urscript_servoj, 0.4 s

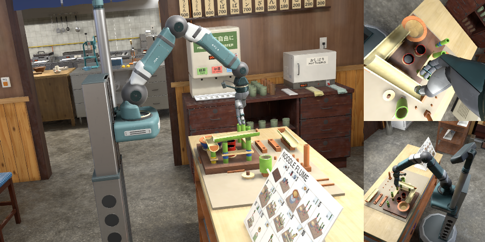R joints -7 32 101 44 -76, 542 31 227, -3 -59 -80, 12 80 -59, 33, tips 15 23 124, 24 71 125, 7 71 125. Torso joints 751. Base. Camera 108 -1681 736, 8 96 -27, 99 -11 -8
servoj([-0.1247, 0.5653, 1.7707, 0.7608, -1.3291])
rq_move(167)
set_thumb([0.015, 0.023, 0.124])
set_index([0.024, 0.071, 0.125])
set_middle([0.007, 0.071, 0.125])
set_torso([0.751])
set_base([0.000, 0.000, 0.0000])

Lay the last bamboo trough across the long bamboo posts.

servoj([-0.1634, 0.6938, 1.5673, 0.6738, -0.8991])
rq_move(97)
set_thumb([0.015, 0.009, 0.124])
set_index([0.024, 0.084, 0.125])
set_middle([0.007, 0.084, 0.125])
set_base([0.000, 0.000, -0.0002])
